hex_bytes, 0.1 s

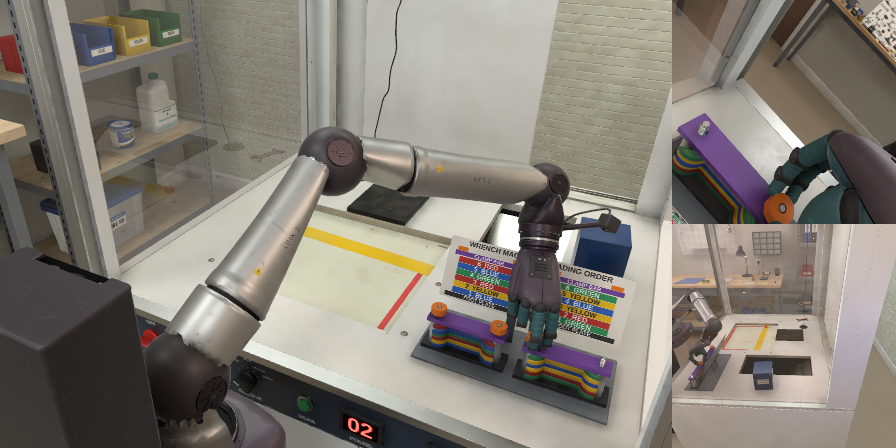R 325 606 726, 1 100 0, -22 0 -97, 18, tips 11 30 123, 24 62 125, 6 65 124, -10 43 56, -22 42 51. Base. Camera 693, 0 49 87, 100 -1 0

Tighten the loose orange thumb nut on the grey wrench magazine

7FF7FC8017FD8018B4F7E80E8077FE800800800800800800800800800800800800800800800
